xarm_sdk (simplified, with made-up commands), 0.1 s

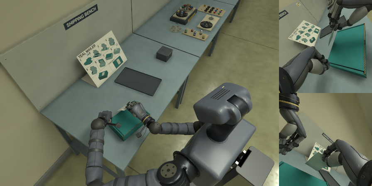R 556 34 187, 87 0 -50, 50 -1 87, 0, tips 16 43 123, 21 52 125, 6 52 123, -11 46 119, -27 51 109. L 587 166 131, 9 -9 -99, -65 75 -12, 0, tips 14 -39 124, 21 -48 125, 4 -49 125, -13 -51 122, -28 -53 110. Base. Camera 21 442 1152, 46 -44 -77, -70 -72 -1
right.set_servo_cartesian([556.4, 33.9, 186.8, 120.0, -0.3, 89.8])
right.set_gripper_position(0)
right.move_thumb(15.9, 42.9, 122.8)
right.move_index(20.6, 52.0, 124.8)
right.move_middle(5.5, 52.1, 123.4)
right.move_ring(-11.2, 46.1, 119.1)
right.move_little(-27.4, 50.8, 109.5)
left.set_servo_cartesian([587.1, 165.9, 131.2, -173.0, 0.5, -138.8])
left.set_gripper_position(0)
left.move_thumb(13.8, -38.8, 124.2)
left.move_index(21.5, -48.0, 124.8)
left.move_middle(4.2, -49.5, 125.0)
left.move_ring(-12.9, -50.6, 121.5)
left.move_little(-27.7, -53.4, 109.6)
base.move(0.0, 0.0, 0.0)

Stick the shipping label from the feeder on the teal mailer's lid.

right.set_servo_cartesian([558.7, 37.6, 166.6, 120.0, -0.4, 90.0])
right.move_thumb(20.1, 69.2, 109.7)
right.move_index(19.2, 29.5, 112.2)
right.move_middle(5.3, 39.0, 115.4)
right.move_ring(-11.1, 46.0, 119.1)
right.move_little(-27.5, 51.6, 109.5)
left.set_servo_cartesian([586.8, 165.3, 131.6, -173.0, 0.6, -138.8])
left.move_thumb(14.3, -42.7, 123.1)
left.move_index(22.2, -50.1, 124.8)
left.move_middle(4.2, -49.4, 124.5)
left.move_ring(-12.8, -51.4, 121.5)
left.move_little(-27.7, -53.3, 109.6)
